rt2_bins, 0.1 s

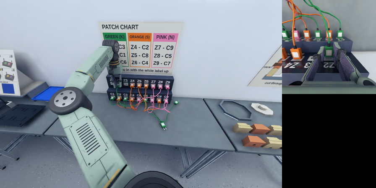R 726 350 998, 0 0 -100, -21 98 0, 24. Base. Camera 237 25 1361, 75 23 -62, 30 -95 0

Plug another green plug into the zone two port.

0 131 129 128 128 128 128 255 128 128 128
